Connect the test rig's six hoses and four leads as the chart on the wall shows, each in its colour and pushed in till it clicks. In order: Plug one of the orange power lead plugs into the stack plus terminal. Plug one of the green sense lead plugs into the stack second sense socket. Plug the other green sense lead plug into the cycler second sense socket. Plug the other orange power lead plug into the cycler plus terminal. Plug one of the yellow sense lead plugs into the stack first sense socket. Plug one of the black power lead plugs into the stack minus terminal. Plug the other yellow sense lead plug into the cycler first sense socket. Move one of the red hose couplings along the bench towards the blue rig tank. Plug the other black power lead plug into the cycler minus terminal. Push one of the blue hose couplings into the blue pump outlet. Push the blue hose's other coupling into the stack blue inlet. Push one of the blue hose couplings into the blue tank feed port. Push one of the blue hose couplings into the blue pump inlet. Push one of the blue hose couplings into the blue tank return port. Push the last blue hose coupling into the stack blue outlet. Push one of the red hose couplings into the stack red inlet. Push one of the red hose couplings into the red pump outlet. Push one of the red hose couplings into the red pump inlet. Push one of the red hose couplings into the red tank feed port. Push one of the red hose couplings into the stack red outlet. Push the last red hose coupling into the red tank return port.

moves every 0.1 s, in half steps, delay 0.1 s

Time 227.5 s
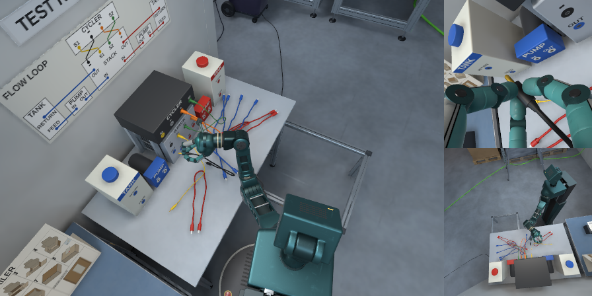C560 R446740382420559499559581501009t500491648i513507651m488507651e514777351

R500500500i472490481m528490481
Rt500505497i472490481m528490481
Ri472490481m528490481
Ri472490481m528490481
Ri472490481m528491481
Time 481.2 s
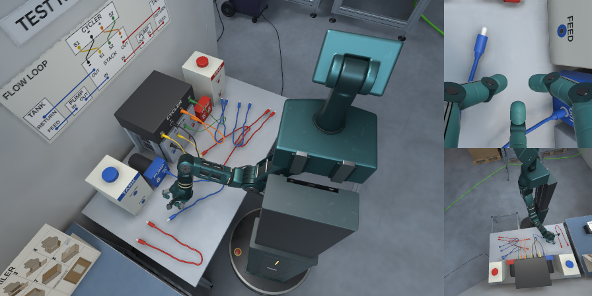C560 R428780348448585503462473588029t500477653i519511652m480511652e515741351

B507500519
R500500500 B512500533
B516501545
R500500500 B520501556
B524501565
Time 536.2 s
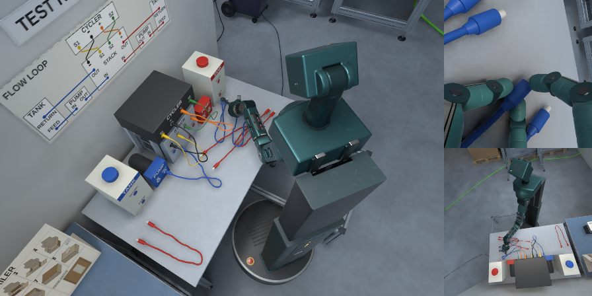C560 R504803494511564576590462519020t500484651i520511652m486508651e535762391

R501504498
hold
hold
hold
R505480493500496506500t500508497i489494494m511493494
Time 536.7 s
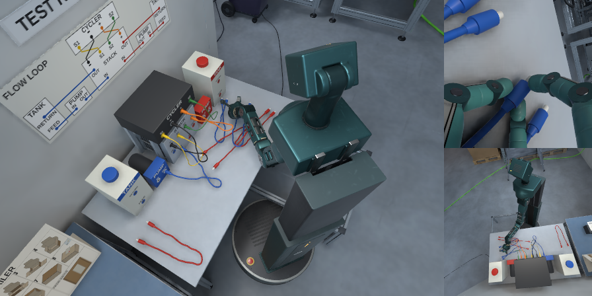C560 R504803493511558580590460517018t500485651i518510651m487508651e535763388

R511454487500492511500t500515493i483490490m520488487
R517426483503488516500i484491491m519488487
R518412481503486520500t500512494i488493494m515490490
R521404478500484523500t500514493i486492492m517488488
R521402478500484523500t500516491i484491490m520487486
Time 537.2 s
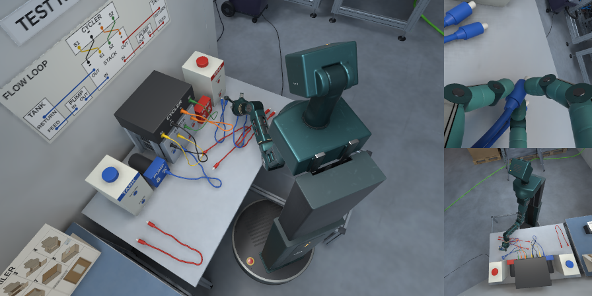C560 R506790490498558581592470524013t500486651i514508650m488507650e539765385

R518402479501484522500i483490489m521486485
R514402480501484522500m521485485
R510400478499484519500m520485485
R507400475497484518500i483490490m520485485
R501402475498484516500t499517491m520485485
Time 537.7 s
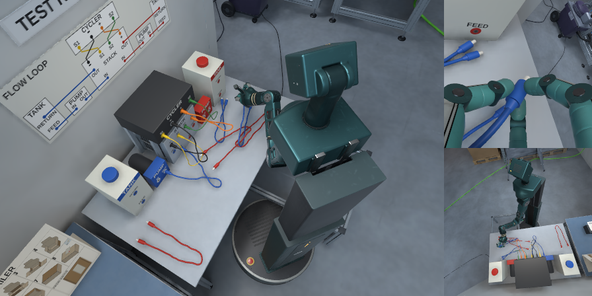C560 R510764484475556579592488537013t500486650i514508650m488507650e544764388

R496402475497484514500m520485485
R495402475497482514500t499517490m520484485
R491402473496482511500t499517490m520484484
R489402472496484511500t499517490m520484484
R489402472496484511500t499516490m520484484
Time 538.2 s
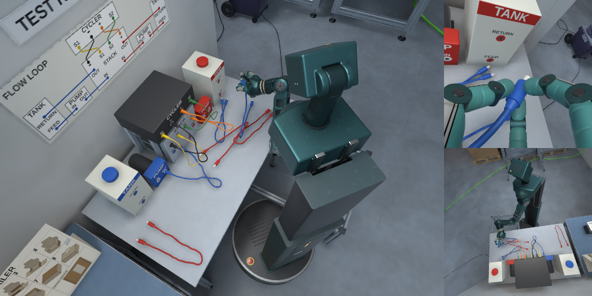C560 R509739477457553573586500551012t500486650i514508650m488507650e547758401

R489402472496482511500t499511494i490494495m513487490
R489404472496482511500t499513493i489493494m515486488
R487404472496482511500t499512494i491494496m513486490
R487404472496484511500t499511494i492495496m513486490
R489404472496484511500t499511494m513486490
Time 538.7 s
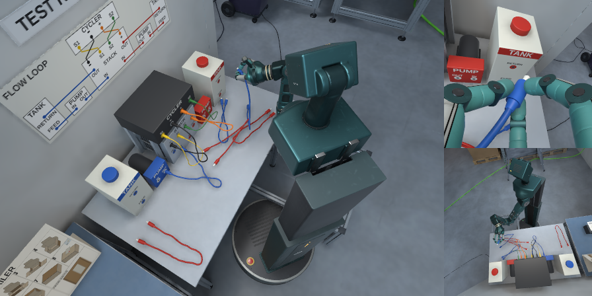C560 R505713469441550563577510563013t500486650i514508650m488507650e551746417

R487404472495482509500t499511494m513486490
R485406471495482509500t499511494i492495496m513486489
R482406468494482511500t499511494m513485489
R477414457495480509500t499511494i492495496m513485489
R471422446495476507500t499512494i493495497m513485489
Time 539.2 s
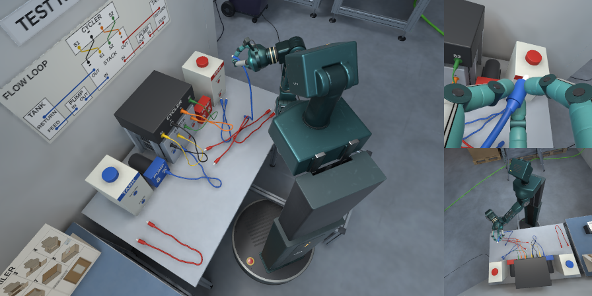C560 R501688461428547551565519574013t500486650i515508650m488507650e553729432

R462438437495474507500t499512494m513485489
R454452429498474506500t499512494m514485489
R450468422499474504500t499512494m513485489
R447480418499474502500t499512494i493496497m514485489
R445486418500474500500t499512494m514484489
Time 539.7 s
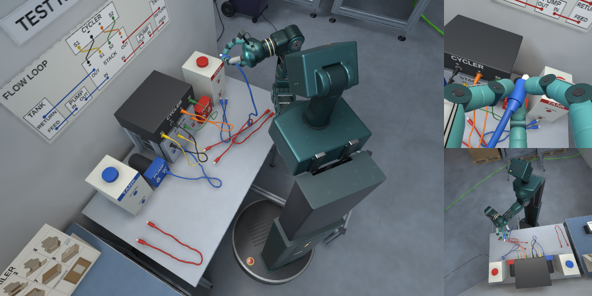C560 R491673443417545532546525585013t500487650i515509650m488507651e547717438

R445488418500474500500t499512494m514484489
R447490418500474500500t499511494m514484488
R449490424500476500500t499511494m514484488
R458492440500480500500t499511494m514484488
R471494457498486499500t499511494m514484488
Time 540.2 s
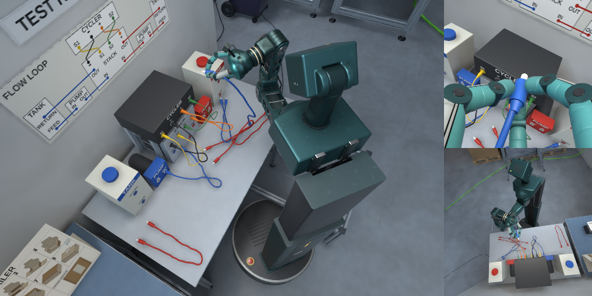C560 R477670421411545512525524594013t500487650i515509651m488507651e531714438

R485496477t499511494m514484488
R496498492500498500500t499511494m514484487
Rt499513493i490494495m516482486
Rt499515491i488493493m519481483
Rt499516490i485492491m521480481
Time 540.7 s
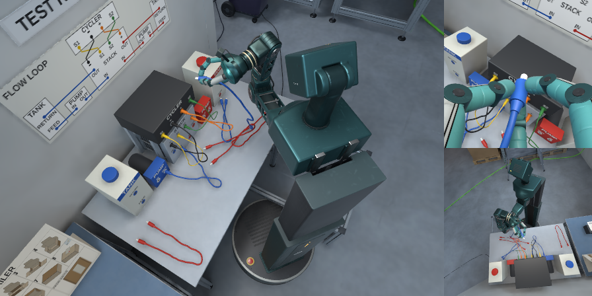C560 R473669415411545507519524595012t500488650i515509651m489507650e525713437

Rt498516490m521480481
Rt498516491i486492492m521480481
Rt498516491m520480482
Rt498516491m521480481
Rt498516491m521480481
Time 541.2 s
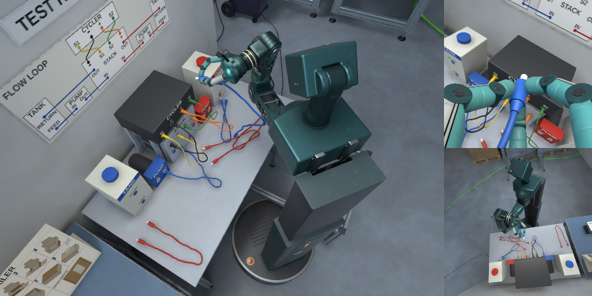C560 R473669415411545507519525595012t500488649i515509650m489506650e525713437

Rt498516491m521480481
Rt498516491m521480481
Rt498516491i487493493m521480481
Rt498516491i487493493m521480481
Rt498516491m521480481
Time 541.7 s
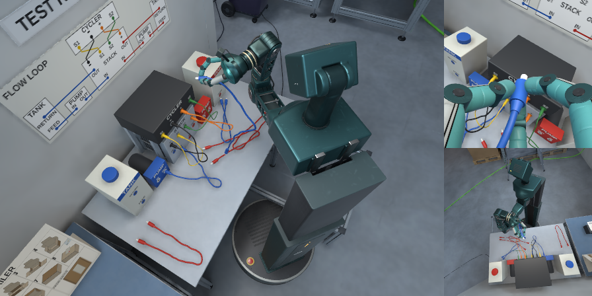C560 R473669415411545507519525595012t500488649i515509650m489506650e525713437

Rt498516491m521480481
Rt498516491m520480481
Rt498516491i487493493m521479481
Rt498516491i487493493m521479481
Rt498516491i487493493m520480482
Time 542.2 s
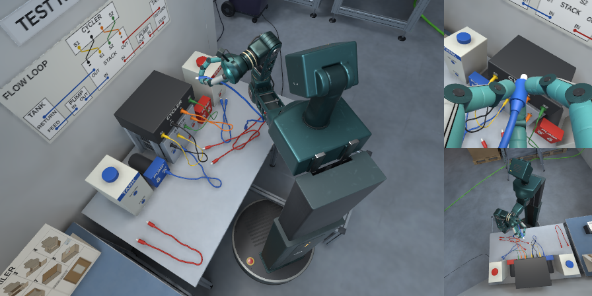C560 R473669415411545507519525595012t500488649i515509650m489506650e525713437

Rt498516491i487493493m521479481
Rt498516490i487493493m521479480
Rt498516491m520480482
Rt498516491m521479481
Rt498516490i487493493m521479480
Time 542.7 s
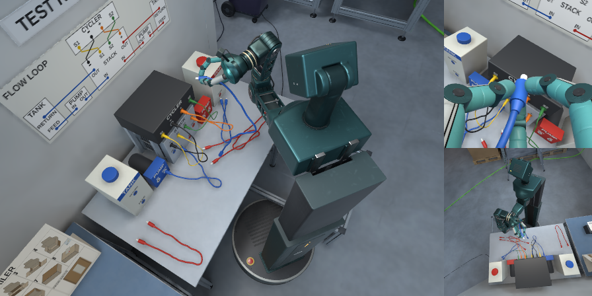C560 R473669415411545507519525595012t500488649i515509650m489506650e525713437

Rt498516491i487493494m520480482
Rt498516491i488494494m521479481
Rt498516490i487494493m521479480
Rt498516490m521479480
Rt498516491m520479481
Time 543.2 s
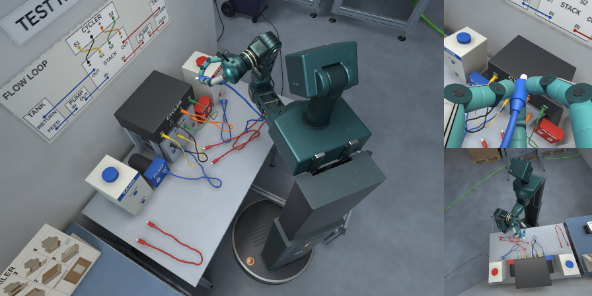C560 R473669415411545507519525595012t500488649i515509651m489506650e525713437

Rt498516491i487494494m519480483
R494500487504494500500t498516491i488494494m520479481
R485502467511484500500t498516491i488494494m520479481
R470504442521472501500t498516491i488494494m520479481
R460504423527464502500t498516491i488494494m520479481
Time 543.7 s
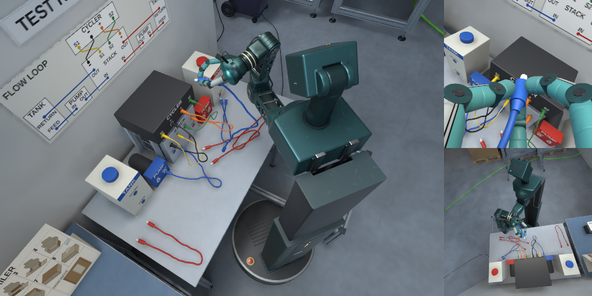C560 R472669412411545504515521597012t500488649i515509651m489506650e523712437

R455506413528460504500t498516490i488494493m521479480
R454510410526462505500t498516490i488494493m520479480
R454514410519466505500t498513493i490495495m517481485
R456516411513472505500t499510495i491496496m514484488
R459518410506478502500t499510495i493497497m513484488
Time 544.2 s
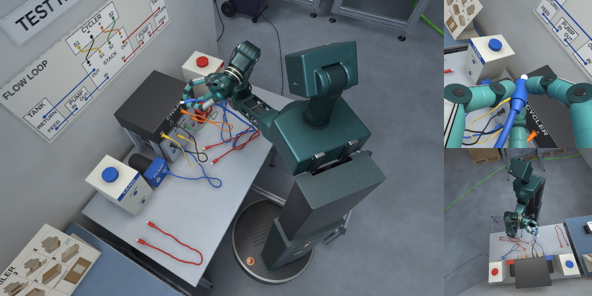C560 R460671389411542484482499598012t500488649i516509650m489506649e501711427

R459522410500482500500t499510495i493497497m513484488
R458526412495488496500t499510495i493497497m513484489
R460530413489494494500t499510495i492497497m513484489
R460532413484498492500t499511494i491496496m514483488
R460534413485498490500t499510495i492497497m513484489
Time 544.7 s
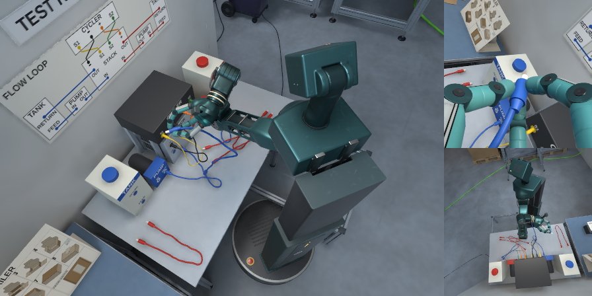C560 R449678365414543472468500595012t500487650i516509650m489506650e483718407

R461534415485500490500t498512493i490495495m515483486
R461536415484500492500t498514492i487493494m518482484
R462542420488500493500t498516491i485492492m520480482
R461552426493502495500t498516491i485492492m520480482
R464566437501506498500t498516491i485492492m520480482
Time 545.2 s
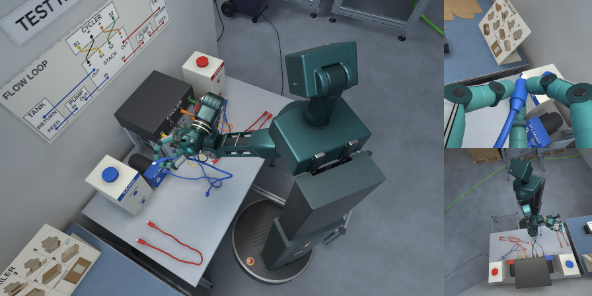C560 R439688343418545465468515594012t500488649i515509650m489506650e477730381

R465578451508508501500t498516490i485492492m520480482
R470588465518508503500t498516490i485492492m519480482
R477596483524508505500t498516490i485492492m519480482
R479598492528510506500t498516491i485492492m520480482
R482600497531512507500t498516491i485492492m519480482
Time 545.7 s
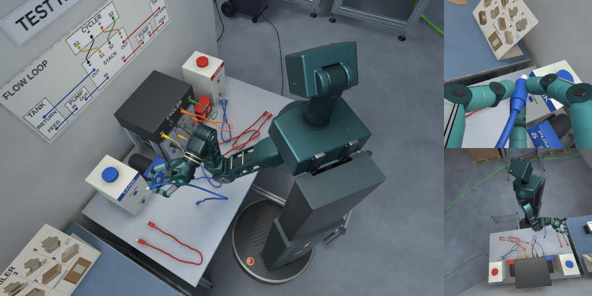C560 R430709331416547475474505596011t500488649i515509650m490506649e488747362

R482600497532512506500t498516491i485492492m519480482
R482600497532510506500t498516490i486492492m519480482
R479600499532510506500t498516490m519480482
R478600501530512505500t498516490m519480482
R478600502526514503500t498516491m519480483
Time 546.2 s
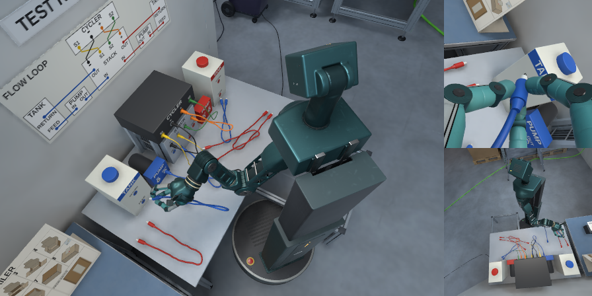C560 R425735331412546497484476596011t500488649i516509650m490506649e508760354

R477598504523516502500t498516491m519480483
R471596509519518501500t498516491m519480483
R468596512515520501500t498516491m519480483
R465594515508524501500t498516490m519480482
R463592518504526500500t498516490m519480482
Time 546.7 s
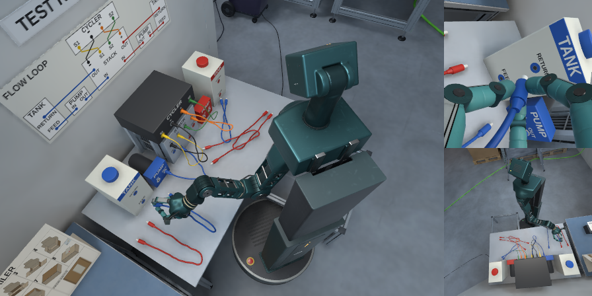C560 R418761333412543519499457590011t500488649i516509650m490506649e521765353

R460590521502526501500t498516491m519480483
R459586523500526500500t498516491m519480483
R465574519498524499500t498516491m519480483
R473556516498518499500t498516491m519480483
R482532508497510501500t498517490i486493493m519480483
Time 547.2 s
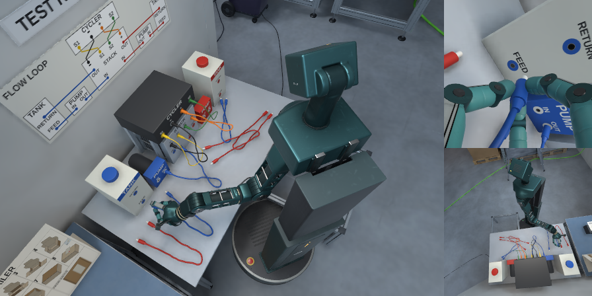C560 R408784339419542540519454587011t500488649i516509650m490506649e520765351

Rt498517490m519480483
R499500502498502499500t499510495i493496497m512485490
Rt499510494m511485490
Rt499510494i492496496m511485490
Rt499511494m512485490
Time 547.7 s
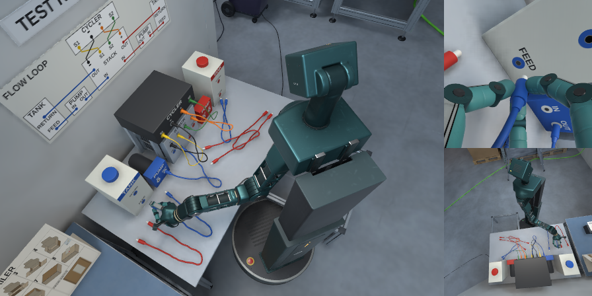C560 R406788340421542544523454586012t500487650i516509651m490506649e518764351

Rt499511494m511485490
Rt499511494m511485490
Rt499511494m511485490
Rt499511494m511485490
Rt499511494m511485490
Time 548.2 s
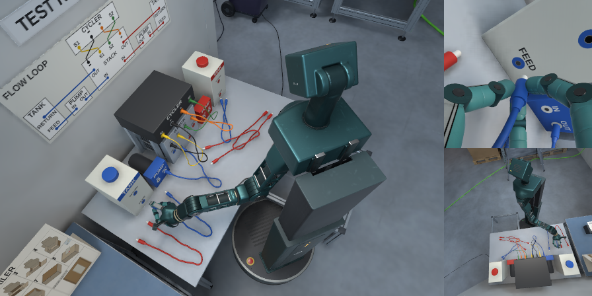C560 R406788340421543544523455586012t500487649i516509651m490506649e518764351

Rt499511494m511485490
Rt499511494m511485490
Rt499511494m511485490
Rt499511494m511485490
Rt499511494m511485490
Rt499511494m511485490
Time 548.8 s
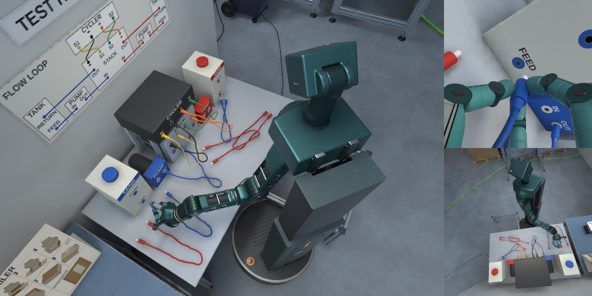C560 R406788340421543544523455586012t500487649i516509651m490506649e518764351

Rt499511494m511485490
Rt499511494m511485490
R492516504503502503500t499511494m511485490
R482538508506506507500t499511494m511485490
R471546515506508507500t499511494i492495496m511485491
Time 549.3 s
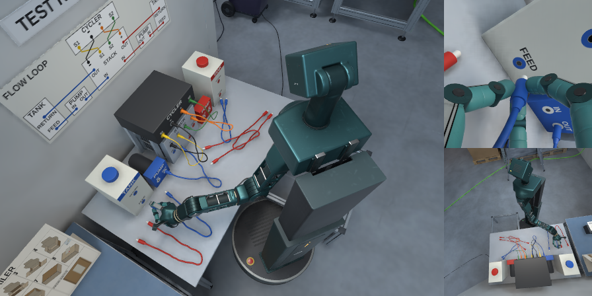C560 R405791341421541546525454585012t500487649i516509651m490506649e518764350

R465540519t499512493i490494494m513484489
R473524516t499514492i487492493m515483487
Rt498516490i485491491m518482484
Rt498516491i485491492m517482485
R502498501t499511495i492495497m511485491
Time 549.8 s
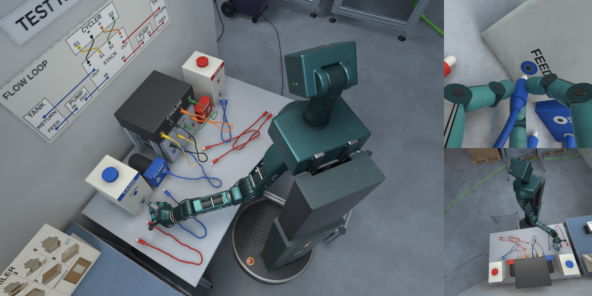C560 R399798344421538549529453583011t500488649i516509650m490506649e513762350

Rt499510495m511485491
Rt499511494i492495496m511485491
Rt499511494m511485491
Rt499511494m511485490
Rt499511494m511485490
Rt499511494i492495496m511485491
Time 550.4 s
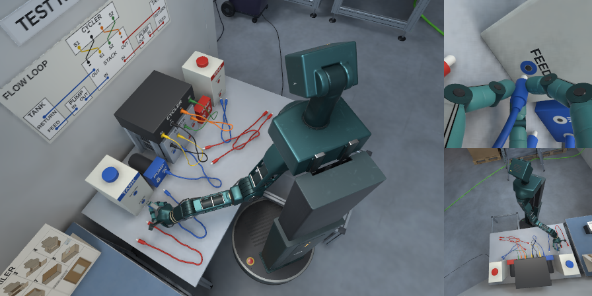C560 R399797344421538549529453583012t500488650i516509651m490506650e513762350

Rt499511494i492495496m511485491
Rt499511494i492495496m511485491
Rt499511494i492495496m511485491
R497500503t499511494i492495496m511485491
R487500506502500501500t499511494i492494496m511485491
R482500508t499511494m511485491
R484500509t499511494m511485491
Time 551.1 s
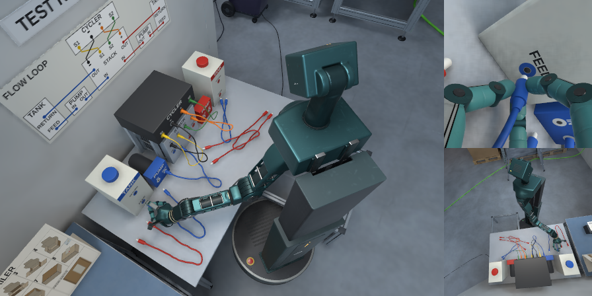C560 R397798345421537549529452583012t500488650i516509651m490506650e512761350

R487500506t499511494m511485491
R490498505t499511494i492494496m511485491
R492500505t499511494i492494496m511485491
R491500507t499511494i492494496m511485491
R492498505t499511494m511485490
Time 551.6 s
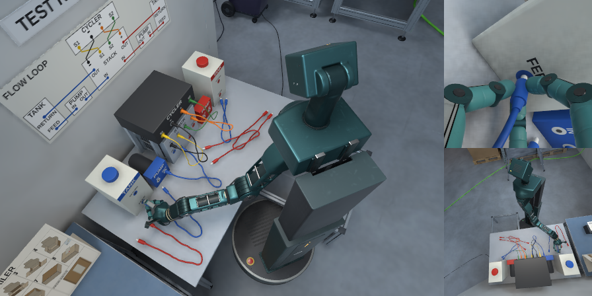C560 R394798347421537549529452583012t500488650i516509651m490506650e508760350

R492498504t498511494i490493495m512485490
Rt498513492i488492493m514483488
Rt498515491i485491491m516482486
Rt498516491i484490491m518482485
R492500504502500501500t498521487i478487486m523479479
R487502506503500503500t498522486i477486484m524479477
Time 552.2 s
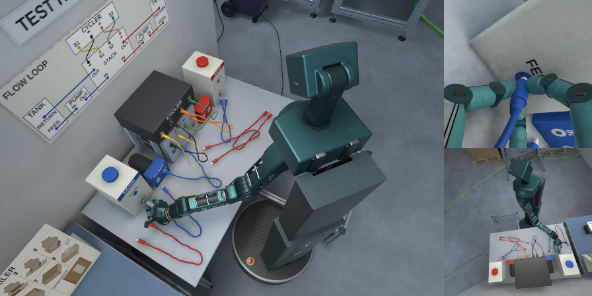C560 R394798347421538549529452583011t500488649i516509650m490506649e508760350

R482502508502500505500t498522486i477486484m525478477
R476502512502500505500t498521486i476486484m524479477
R473504516502500505500t498521486m524479478
R471502515502500505500t500519488i472484480m526485480
R469502514
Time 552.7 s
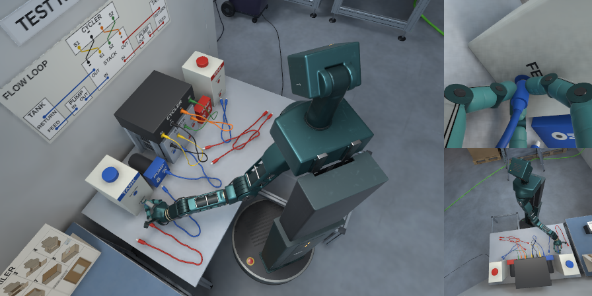C560 R393798347420534550530451582010t500490648i516509649m490506648e506759350

R468502512
R468500512
hold
R471496515
R472496517
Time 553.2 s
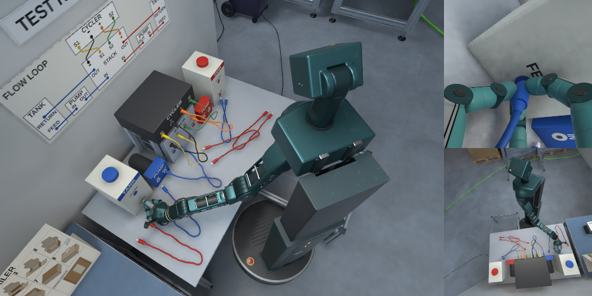C560 R392798347420533550531451581010t500490648i515509649m490506648e505758349

R472498517
R473500520
R473502520
R472504517
R471504515
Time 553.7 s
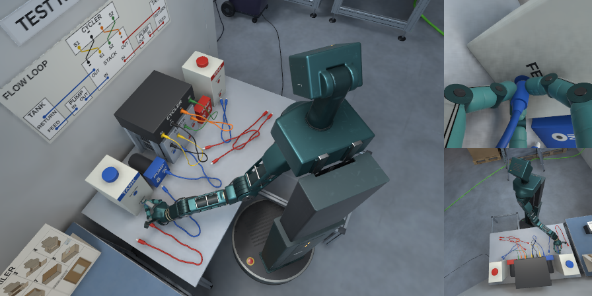C560 R392798347420533550531451582010t500490648i515509649m490506648e506759350

R472504513
R472502513500500500500
hold
R473500516
hold
hold
